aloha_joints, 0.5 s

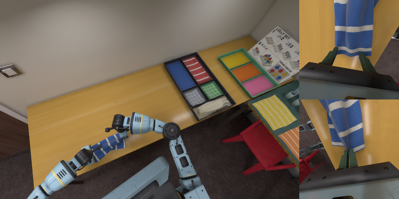R joints 129 12 -94 73 -76 93 -29, 554 -39 871, -15 0 -99, 99 0 -15, 5. L joints 136 44 -107 112 -97 74 -21, 532 199 845, 24 0 -97, -97 0 -24, 67. Torso joints 317. Base. Camera 251 -48 1943, 41 -22 -89, -41 -91 4
[2.380, 0.771, -1.871, 1.960, -1.698, 1.293, -0.365, 0.61, 2.244, 0.209, -1.645, 1.272, -1.331, 1.625, -0.505, 0.04, 0.317, 0.000, 0.000, 0.000]

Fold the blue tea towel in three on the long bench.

[2.377, 0.769, -1.876, 1.961, -1.704, 1.292, -0.364, 0.61, 2.225, 0.256, -1.661, 1.402, -1.377, 1.566, -0.428, 0.02, 0.317, 0.000, 0.000, 0.000]
